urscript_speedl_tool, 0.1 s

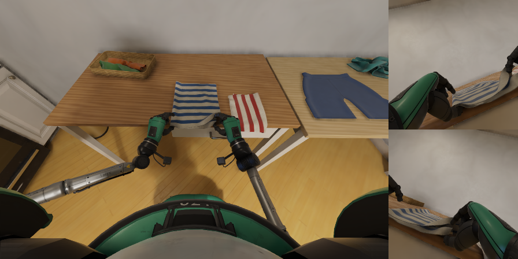R 98 468 354, -42 52 74, 0 -82 57, 19, tips 16 19 125, 16 62 124, 7 44 69, -10 40 62, -21 39 56. L -97 468 356, 43 51 74, 0 82 -57, 21, tips 16 -20 125, 15 -68 126, 6 -43 74, -10 -40 66, -21 -39 60. Base. Head 0 52. Camera 1317, 0 84 54, 100 0 0

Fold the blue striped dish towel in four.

speedl(in_tool([0.004, -0.010, -0.017, 0.00, 0.00, 0.00]), a=5) # right
rq_move(244) # right
set_thumb([0.001, -0.015, 0.003]) # right
set_index([0.002, 0.015, 0.001]) # right
set_middle([0.000, 0.000, 0.000]) # right
set_ring([0.000, 0.000, 0.000]) # right
set_little([-0.002, 0.010, -0.011]) # right
speedl(in_tool([0.005, 0.002, -0.010, 0.00, 0.00, 0.00]), a=5) # left
rq_move(240) # left
set_thumb([0.000, -0.010, -0.006]) # left
set_index([0.000, 0.000, 0.000]) # left
set_middle([0.000, 0.000, 0.000]) # left
set_ring([0.000, 0.000, 0.000]) # left
set_little([0.000, 0.000, 0.000]) # left
set_base([0.000, 0.000, 0.00])
set_head([0.00, 0.00])
